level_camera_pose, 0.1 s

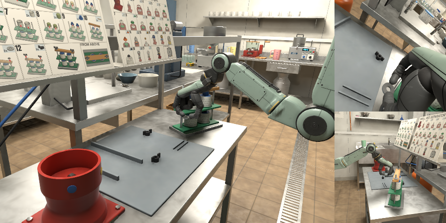R 90 327 920, -1 100 0, -80 -1 60, 10, tips 23 35 129, 24 74 131, 8 53 78, -14 51 70. Base. Camera 442, 1 31 95, 100 -4 0
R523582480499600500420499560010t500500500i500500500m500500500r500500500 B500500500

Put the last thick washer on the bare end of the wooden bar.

R523569485500600500420500560000t500502498i501495498r500499500
